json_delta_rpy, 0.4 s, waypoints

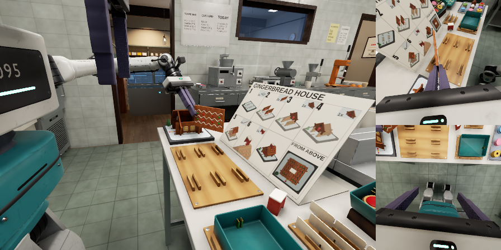R 303 35 1173, 0 0 -100, 0 -100 0, 128. L 518 340 1009, 40 -55 -73, -78 -62 3, 5. Camera 382 -320 1193, 15 93 -33, 99 -16 2

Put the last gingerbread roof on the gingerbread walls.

{"right": {"position": {"x": -0.1, "y": 0.2, "z": 0.0}, "rotation": {"roll": 0.0, "pitch": -0.1, "yaw": 0.0}}, "left": {"position": {"x": -36.6, "y": 17.9, "z": 13.4}, "rotation": {"roll": -13.6, "pitch": 4.7, "yaw": 21.1}, "grip": 0.03}}
